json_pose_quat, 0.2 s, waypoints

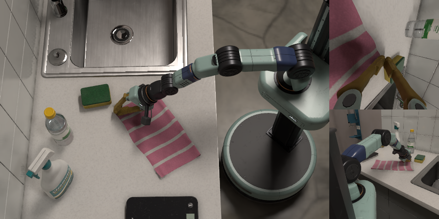R 497 -350 934, 60 -48 -64, 31 -60 74, 0. Camera 851 311 2579, -26 -31 -92, -70 71 -4
{"arm": {"position": [0.497, -0.350, 0.934], "rotation": [0.354, 0.862, 0.275, 0.236], "gripper": 0.000}}

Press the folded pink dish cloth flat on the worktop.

{"arm": {"position": [0.509, -0.367, 0.930], "rotation": [0.364, 0.858, 0.272, 0.240]}}
